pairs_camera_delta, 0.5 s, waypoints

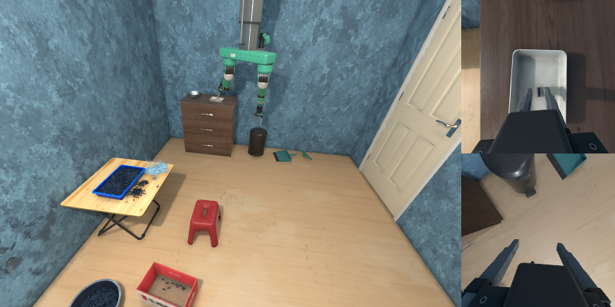R 324 -360 2305, -5 83 55, 74 40 -54, 80. L -167 -714 2473, -38 75 53, 10 -54 84, 24. Base. Camera 1587, 5 -83 -55

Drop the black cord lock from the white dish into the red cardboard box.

R: position x=+0 y=+0 z=+0 | L: position x=-1 y=+19 z=+13 rotation rx=+0.1 ry=-0.3 rz=-0.1 | base forward=+0 left=+0 turn_left=+0.0
